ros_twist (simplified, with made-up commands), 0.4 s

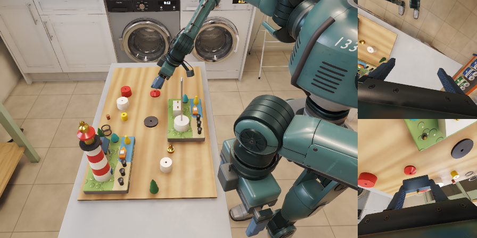R 445 -408 959, 44 -25 -86, 49 87 0, 59. L 420 240 1149, 0 0 -100, 0 100 0, 110. Base. Camera 582 422 1595, -18 -67 -72, -96 27 -1

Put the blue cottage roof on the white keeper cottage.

right_twist: {linear: {x: -0.091, y: 0.227, z: 0.033}, angular: {x: -0.01, y: 0.01, z: 0.43}}
right_gripper: {position: 0.050}
left_twist: {linear: {x: 0.000, y: 0.000, z: 0.000}, angular: {x: 0.00, y: 0.00, z: 0.00}}
left_gripper: {position: 0.110}
cmd_vel: {linear: {x: 0.000, y: 0.000}, angular: {z: 0.000}}
